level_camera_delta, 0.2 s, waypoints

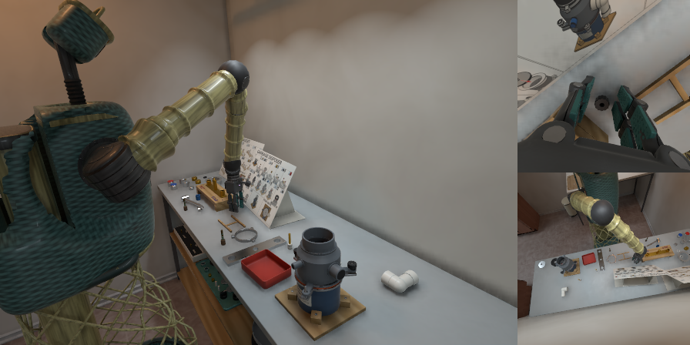R -159 637 1378, 0 100 0, -46 -1 -89, 42. Base. Camera 667, -2 32 95, 100 7 0

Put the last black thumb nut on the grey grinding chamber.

R500504500500500500470 B500500500
